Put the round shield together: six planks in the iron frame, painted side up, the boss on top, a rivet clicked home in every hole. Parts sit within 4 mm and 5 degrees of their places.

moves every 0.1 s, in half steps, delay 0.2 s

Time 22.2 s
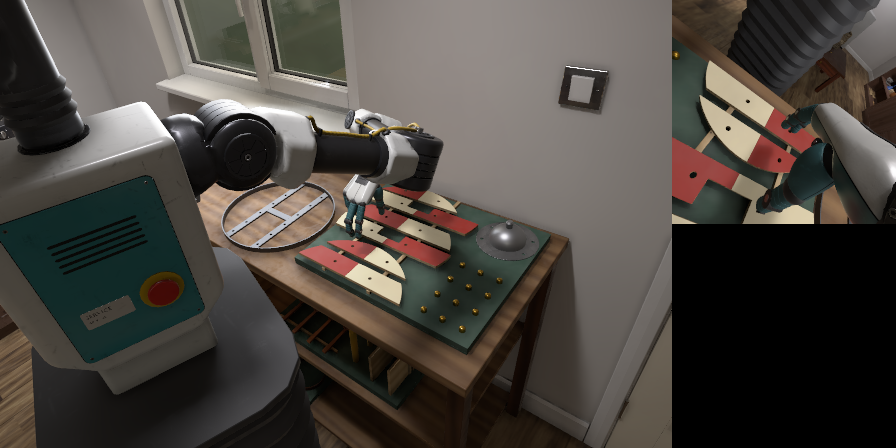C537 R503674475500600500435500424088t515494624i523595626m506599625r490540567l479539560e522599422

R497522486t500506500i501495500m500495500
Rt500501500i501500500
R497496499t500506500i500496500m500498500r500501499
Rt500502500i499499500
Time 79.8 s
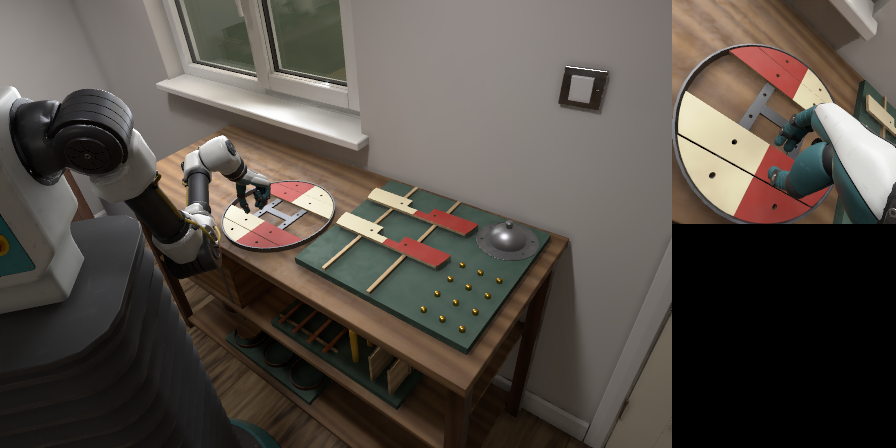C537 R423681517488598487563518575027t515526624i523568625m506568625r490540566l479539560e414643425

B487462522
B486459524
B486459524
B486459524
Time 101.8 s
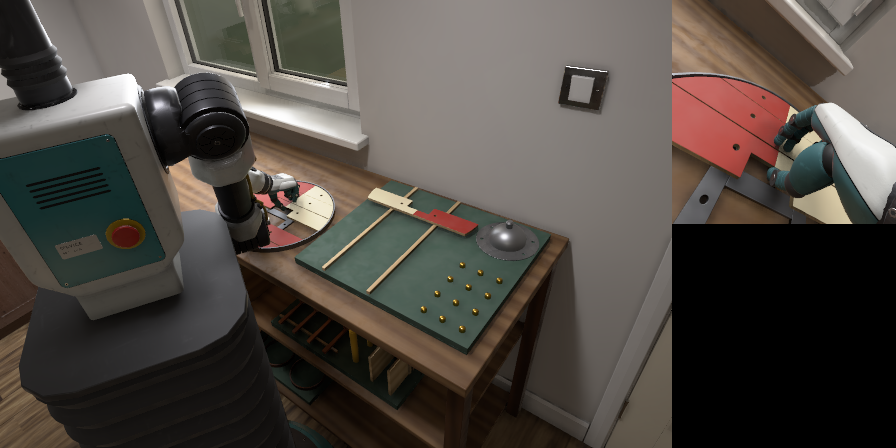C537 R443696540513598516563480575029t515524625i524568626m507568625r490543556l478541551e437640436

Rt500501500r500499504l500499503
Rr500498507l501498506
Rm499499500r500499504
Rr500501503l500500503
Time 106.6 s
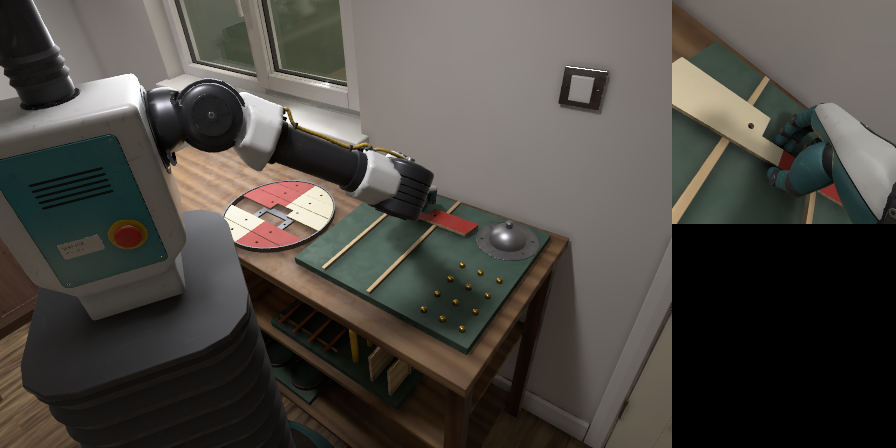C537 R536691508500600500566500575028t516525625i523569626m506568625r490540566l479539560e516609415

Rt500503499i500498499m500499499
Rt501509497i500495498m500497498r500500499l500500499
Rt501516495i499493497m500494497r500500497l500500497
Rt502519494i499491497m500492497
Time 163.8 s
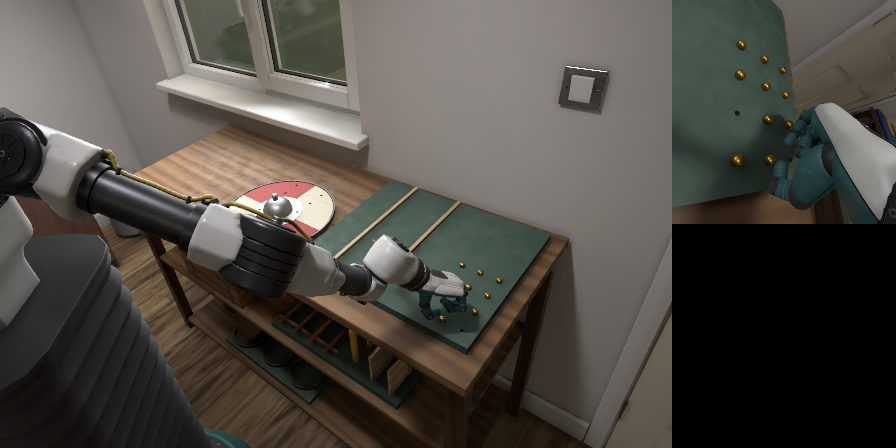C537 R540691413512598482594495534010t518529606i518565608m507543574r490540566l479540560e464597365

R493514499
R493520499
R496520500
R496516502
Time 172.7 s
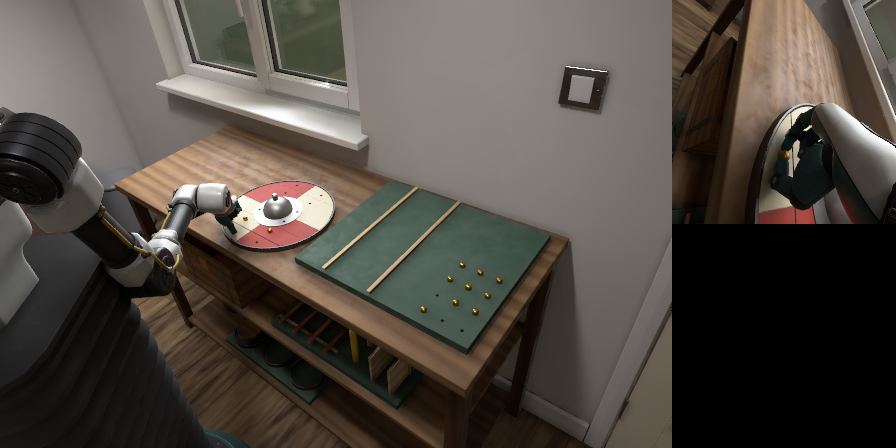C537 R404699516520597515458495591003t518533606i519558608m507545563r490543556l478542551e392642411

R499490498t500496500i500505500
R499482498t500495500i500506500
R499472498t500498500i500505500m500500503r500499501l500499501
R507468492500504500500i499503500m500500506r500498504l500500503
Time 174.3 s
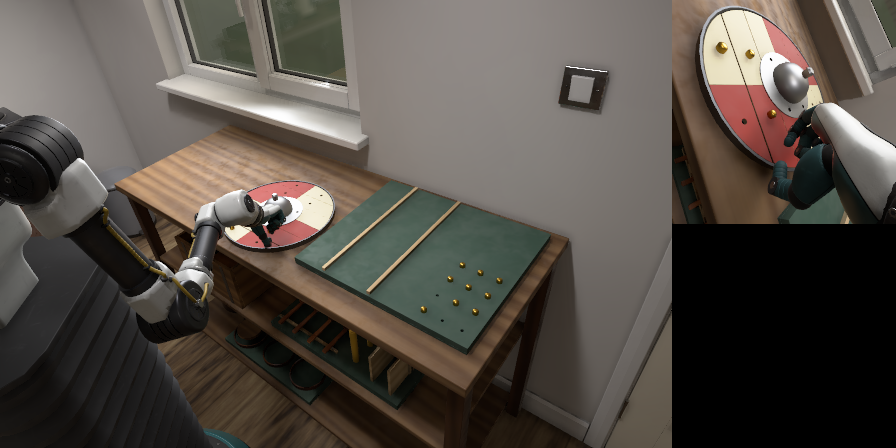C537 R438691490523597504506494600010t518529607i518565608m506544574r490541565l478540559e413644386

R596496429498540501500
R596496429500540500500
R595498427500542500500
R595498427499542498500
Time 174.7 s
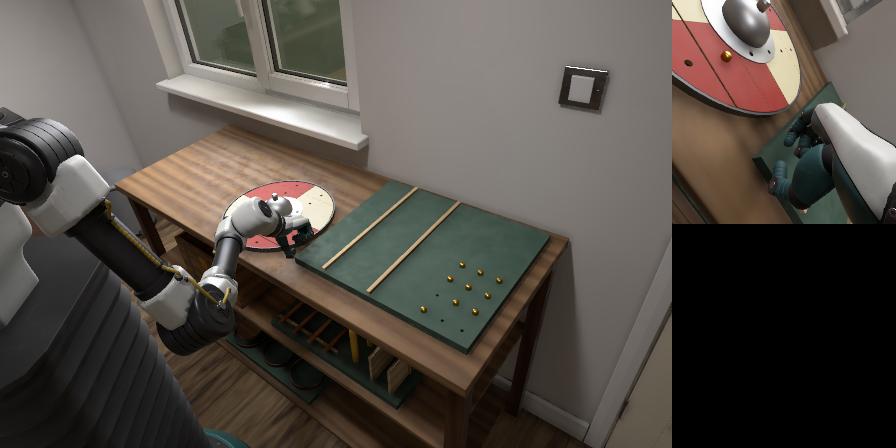C537 R457691476523597497533495594010t518529607i518565608m506544574r490540566l478539559e427638375

R595498427500542500500
R596498429500540500500
R596496429500540500500
R597496428500542500500
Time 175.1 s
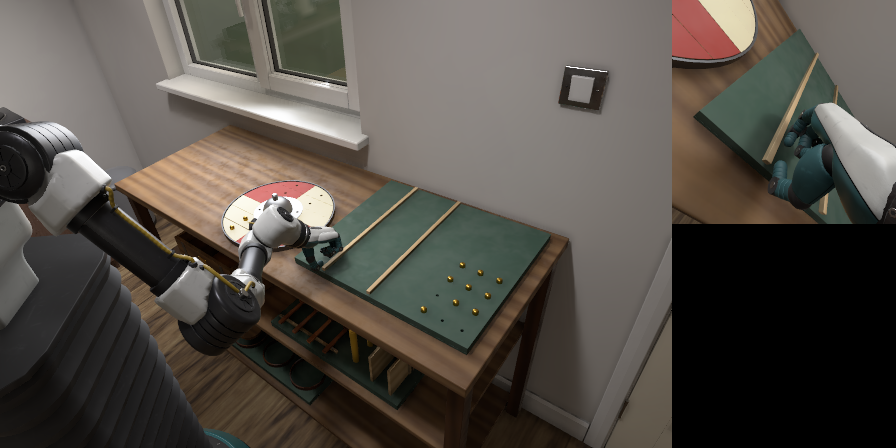C537 R478691460520597491560495580010t518529607i518565608m506544574r490540566l478539559e442627367

R596496429500542500500
R595498427500542500500
R595496427499540498500
R595496427499540498500
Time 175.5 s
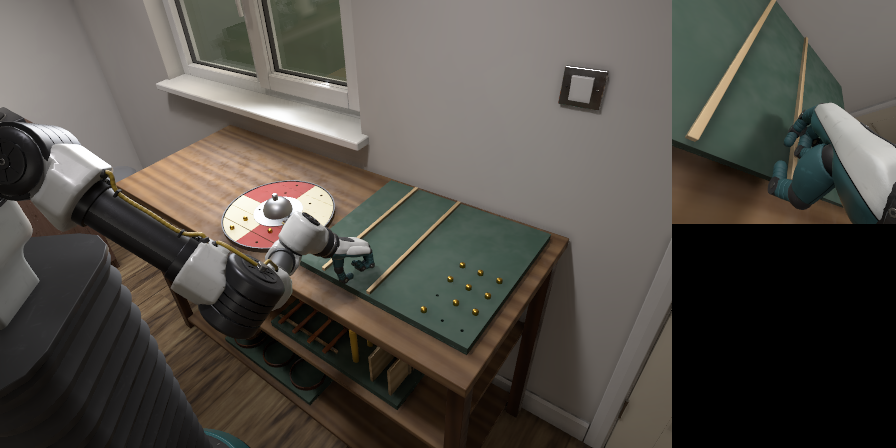C537 R497691446517598486579495561010t518529607i518565608m506544574r490540566l478539559e454614364

R596496429500540500500
R592496430500540500500
R586496436500538500500
R570496444499530498500
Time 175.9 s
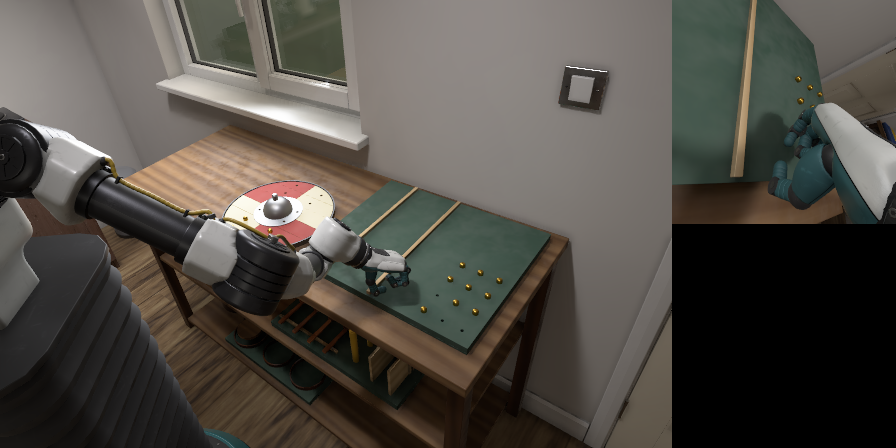C537 R515691431512598483593495537010t518529607i518565608m506544574r490540566l478539559e461604364

R554494457499524498500
R532494474499514498500
R514494488500508500500
hold
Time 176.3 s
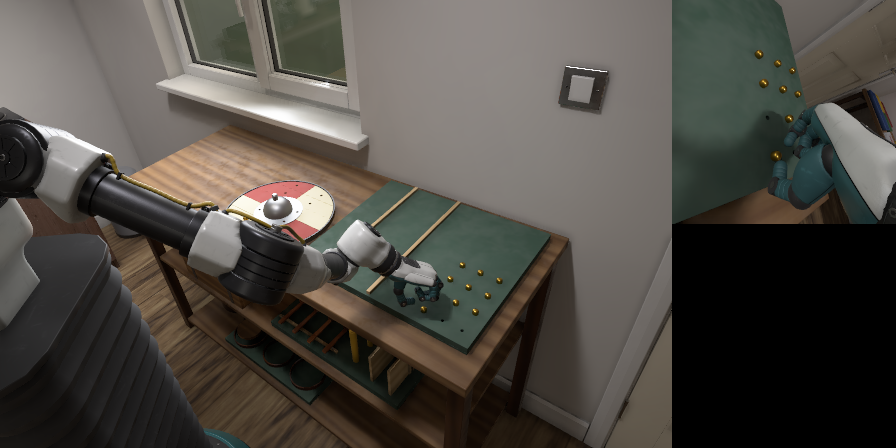C537 R529691421509598481598495518010t518529607i518565608m506544574r490540566l478539559e463601366

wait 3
R496496502
R495496503
hold
R496494502
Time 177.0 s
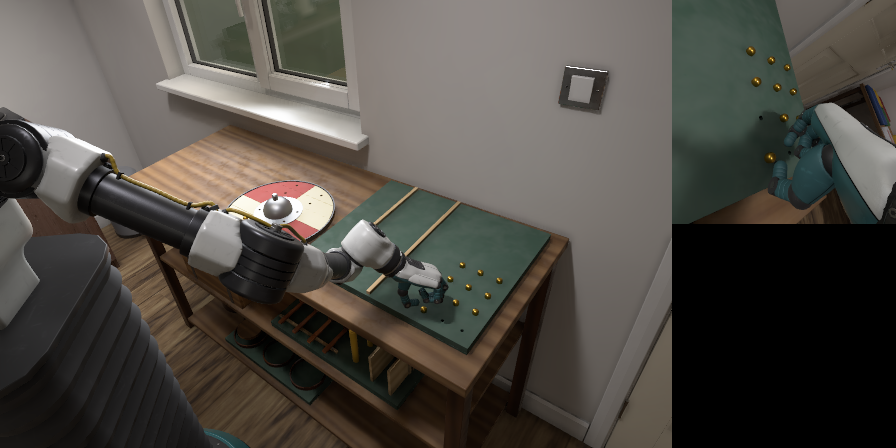C537 R530691420508598480598495517010t518529607i518565608m506544574r490540566l478539559e463601367

hold
hold
hold
R501506502
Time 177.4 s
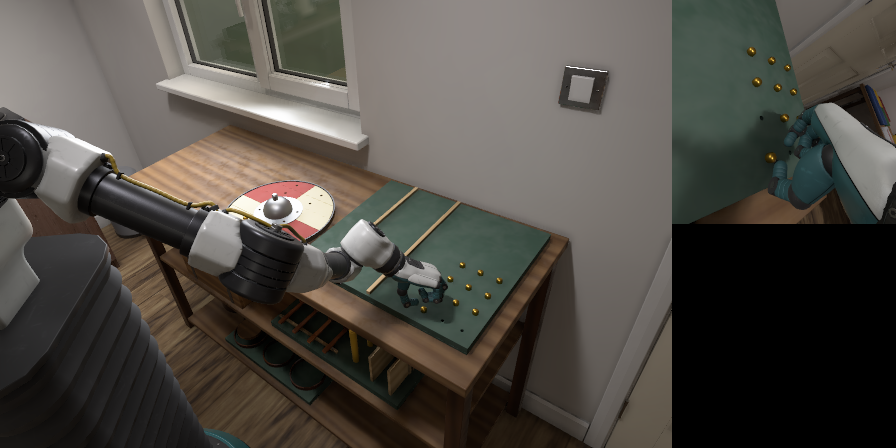C537 R530691421508598480598495517010t518529607i518565608m506544574r490540566l478539559e463601367

R503518501
R503524501
R498522501
R498518501
R496512502499498498500
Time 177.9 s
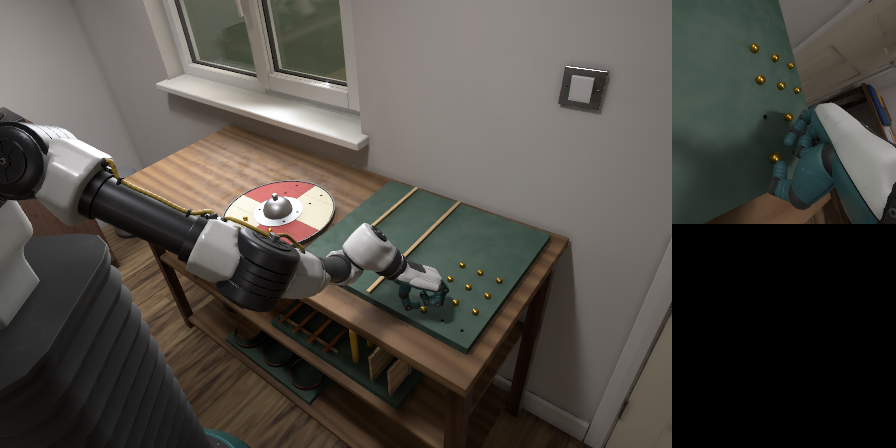C537 R530694421508598480598495517010t518529607i518565608m506544574r490540566l478539559e460607368

hold
hold
R497498499
Rt500505500i501495500
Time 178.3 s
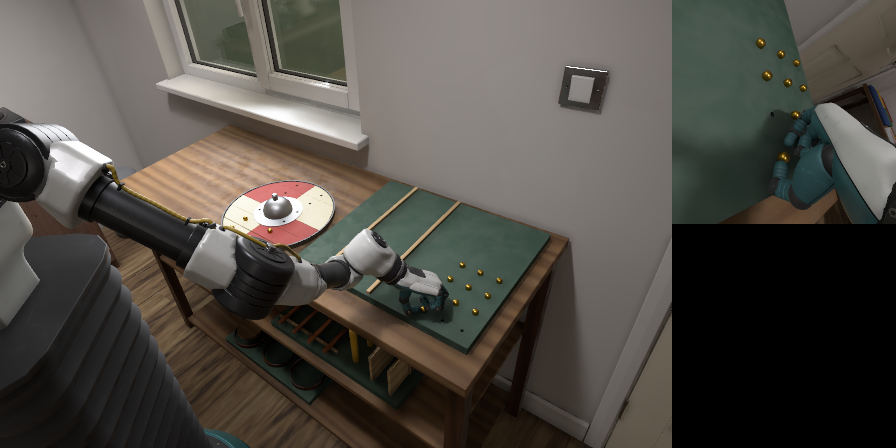C537 R530697421509598480598495517010t518529607i518565608m506544574r490540566l478539559e458611369

hold
Ri500495500
Rt500497500i500495500
Ri500495500
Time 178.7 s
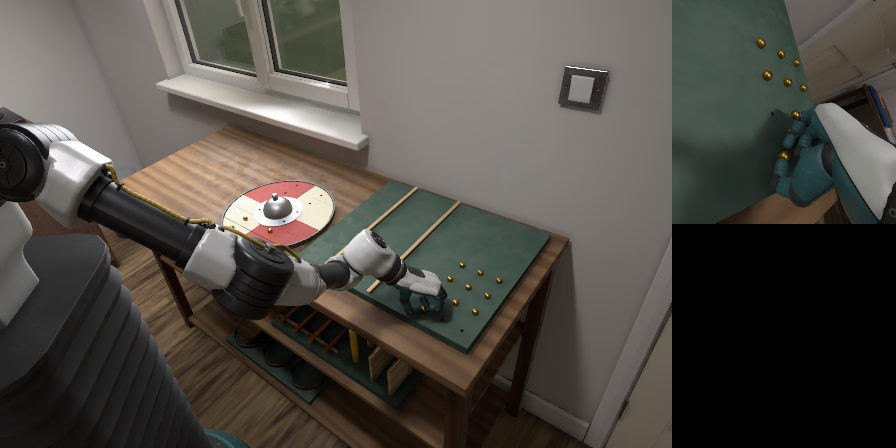C537 R530697421509598480598495517005t517533607i518561608m506544574r490540566l478539559e458611369

Rt500499499i500499499
Rt501504498i501497497m500500499r500500498l501500499
Rt501507497i501495496m500500497r500500497l501500497
R496496502500500500500t500504499i500497499r500500497
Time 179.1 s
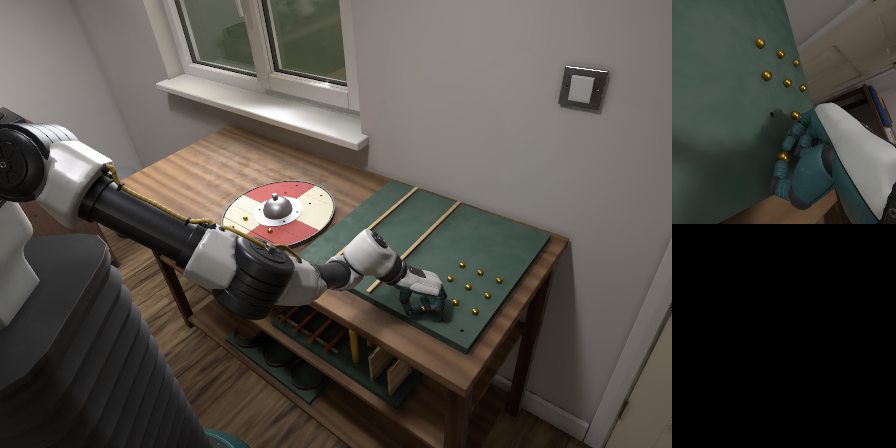C537 R531697421509598480598495517005t517531606i518558608m506544574r490540566l478539559e458611369

Rt500502499m500500497r500500497l501501497
R498492501t500500499i500498500m500500497r500500497
R500486500i500498499m500500497r500500497l500501498
R500476500m500500497r500501498l500501498
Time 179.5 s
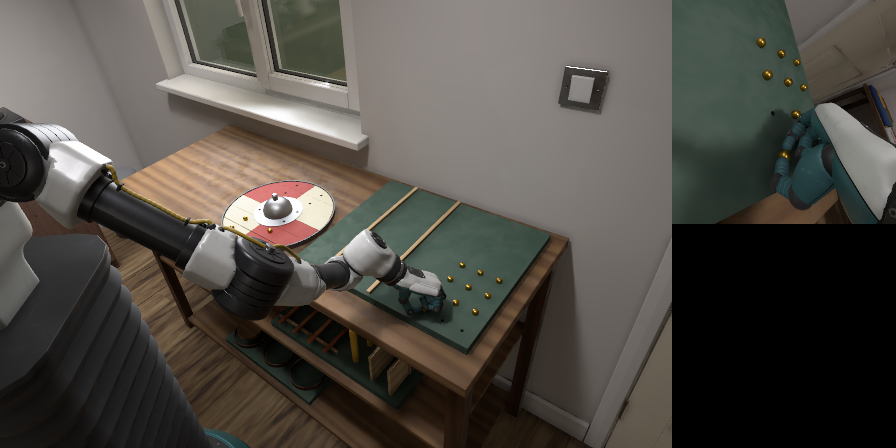C537 R530697421509598480598495517003t518533606i518558607m506544571r490540563l479539556e458611369

R498468501t500503500i501497499
R490462507
R475460518
R455462531
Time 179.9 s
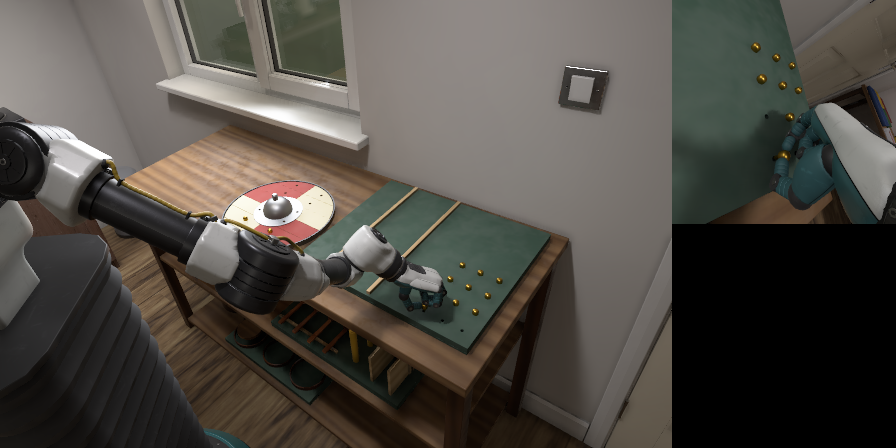C537 R530693421509598480598495517003t518533606i519558607m506544567r490541560l479541553e460607368

R437468543
R421474556t500503498i500495498m500500499r500501499
R410482566t500504498m500501498r500501498l500500499
R403488570t500505498i501494497m500501498l500501498
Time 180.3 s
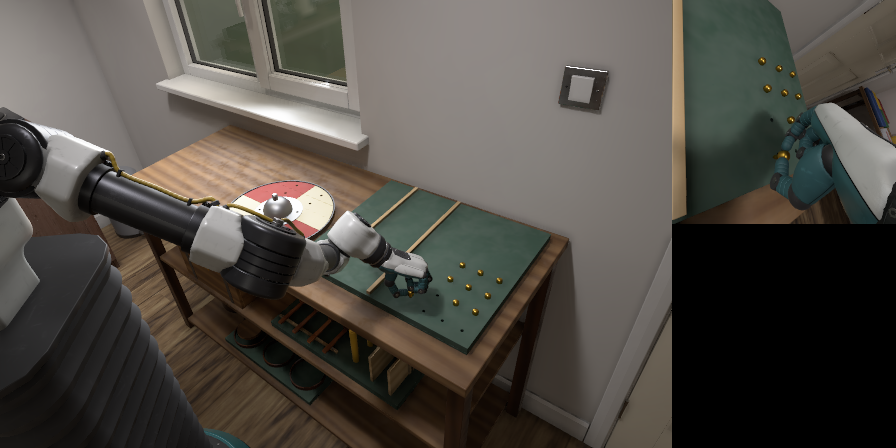C537 R522687427509598480598494517003t518533606i519558608m506544566r490541560l479541553e464599367

R402494571t500505497i501493496m500501498r500501498
R402496571i501494497
R403498572t500502498i501496498
R403498572m500499501l500499501
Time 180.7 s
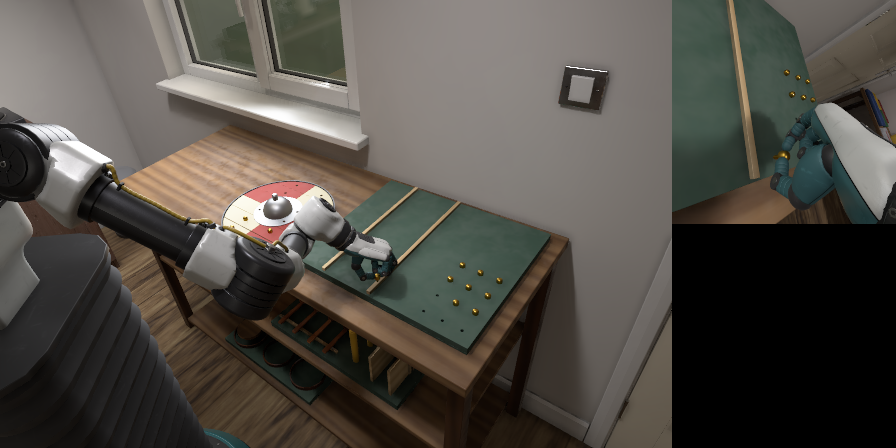C537 R506686438509598480598494517003t518533607i518557608m506545564r490542557l478542552e458611369

R403498572r500500501
R402500571m500500502
R402498571
R402498571
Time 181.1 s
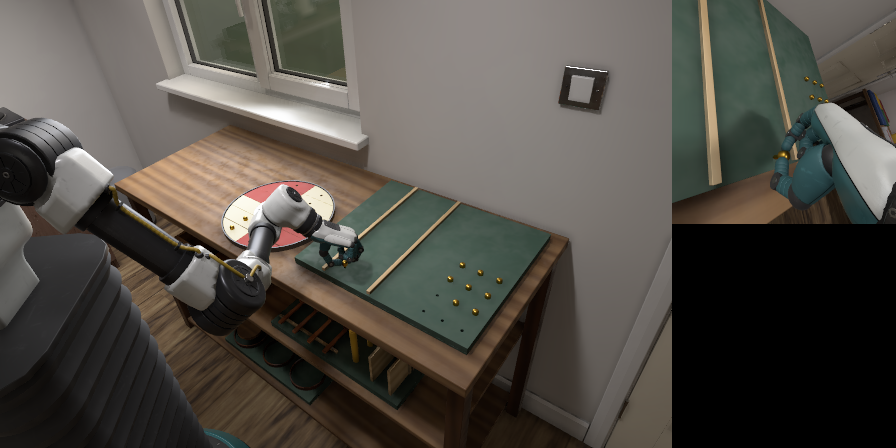C537 R488686452509598480598495517003t518533606i519558608m506544564r490542557l478541552e442629378

R403498570
R402500571
R403498570
R403498570
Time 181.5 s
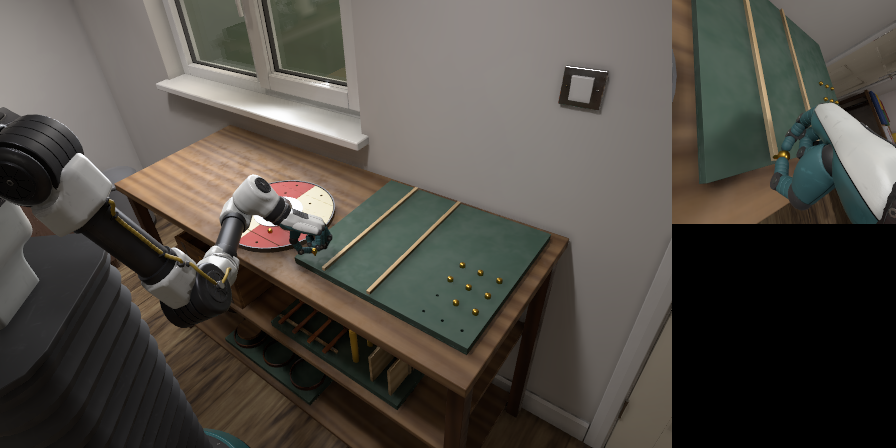C537 R466686467509598480598495517003t518533606i519558608m506545566r490542558l478541552e423640391

R402498568
R402500568
R402504568
R408510565
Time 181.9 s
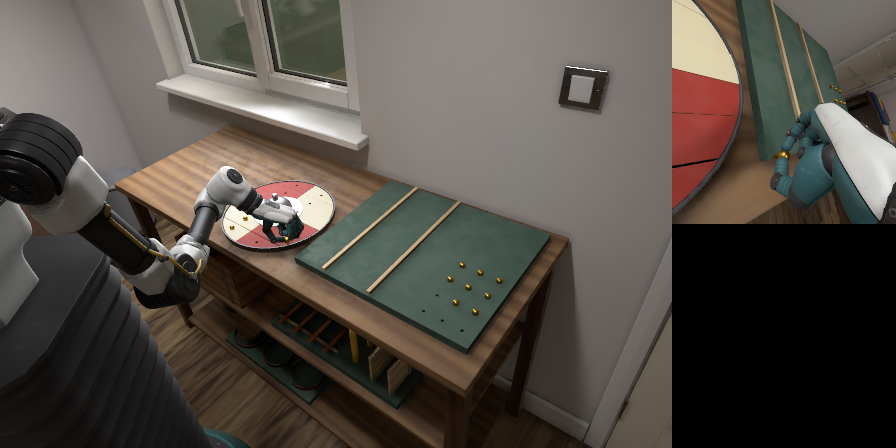C537 R448686480509598480598495517003t518533606i519558608m506545566r490542558l478541552e405643405

R415516561
R428520552l501500501
R444524539t500503498i501495497l501500500
R463520524i501495498
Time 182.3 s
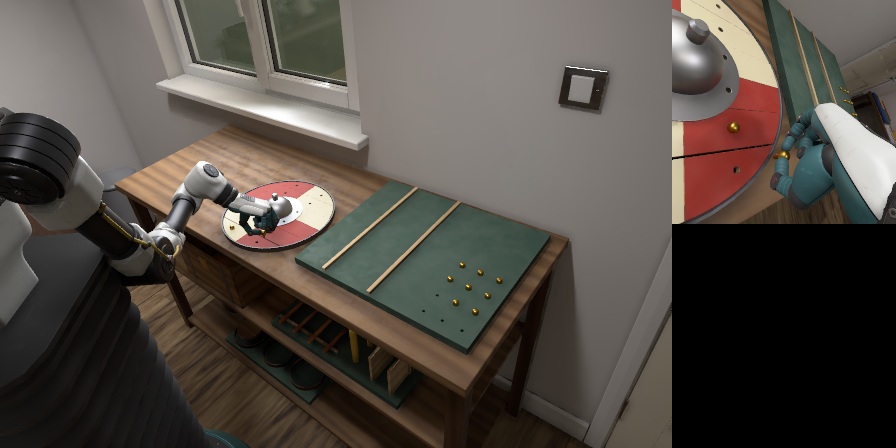C537 R431689493509598480598495517003t518533606i519558608m506545566r490542558l478541553e391640417

R482510509i501495497m500500499
Rt500502499
Ri500496498
Rm500499501
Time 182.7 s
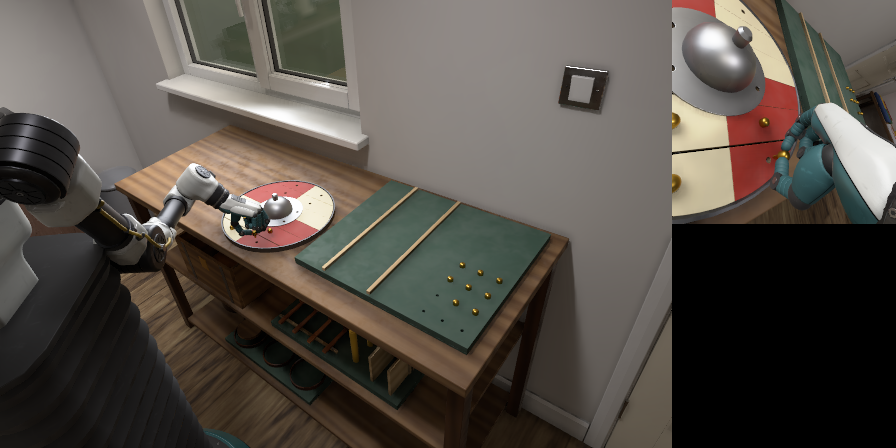C537 R425692497509598480598495517003t518533606i519558608m506545565r490542558l479541553e386637423

Rl500500501
hold
hold
R500498496
hold
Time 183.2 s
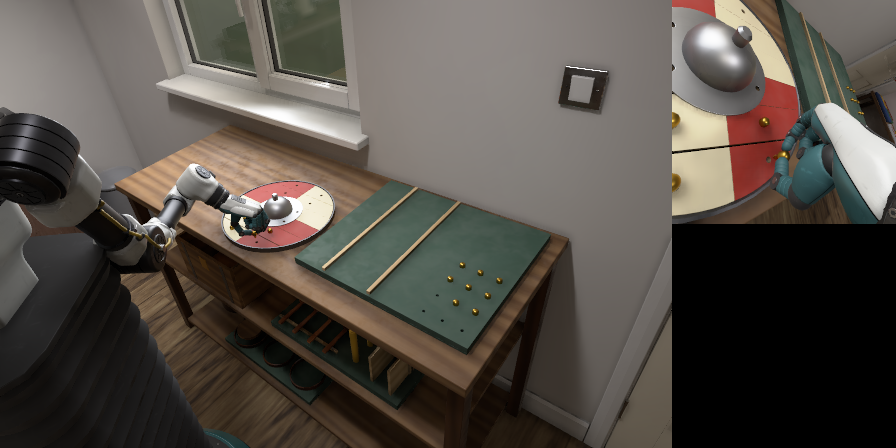C537 R425692497509598480598495517002t518533607i518558608m506544566r490542558l479541553e386637423

hold
hold
R499502498496502502500
R499508498493502504500
R499512498
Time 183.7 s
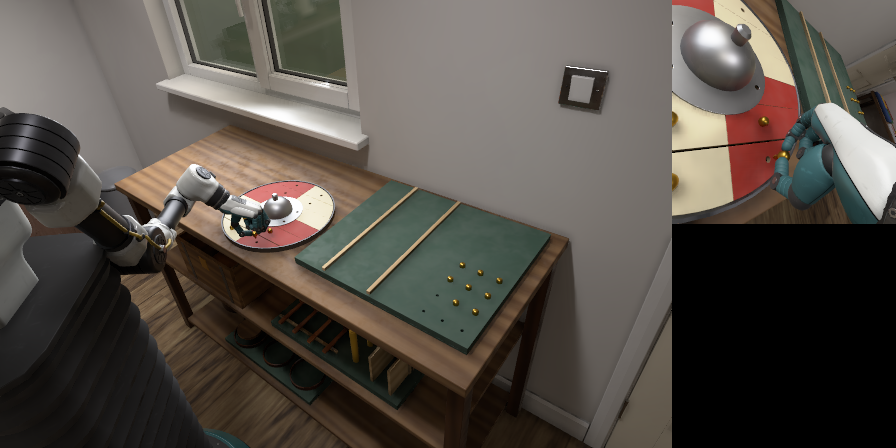C537 R425693497509598480598495517002t518533607i518558608m506544566r490542558l479541553e386637423

R499512498
R499510498
R499510498
R498510501
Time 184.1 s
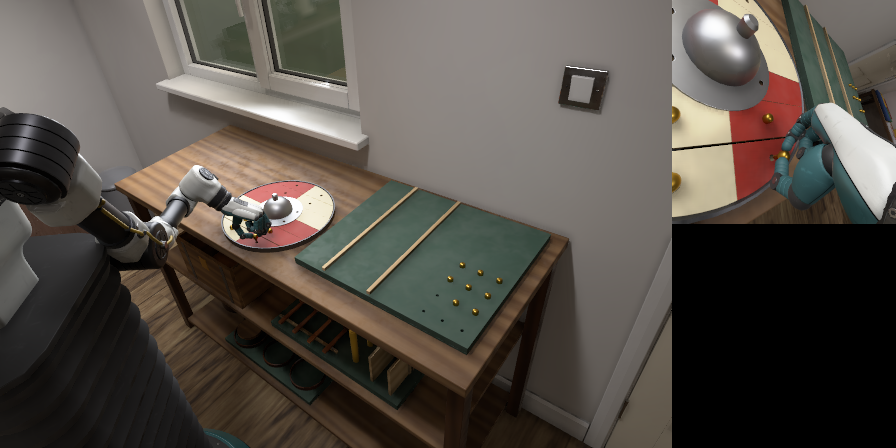C537 R425695497507597477599497517002t518533607i518558608m506544566r490542558l479541553e386636425

R498512501
R498514501
R499514498
R499510498
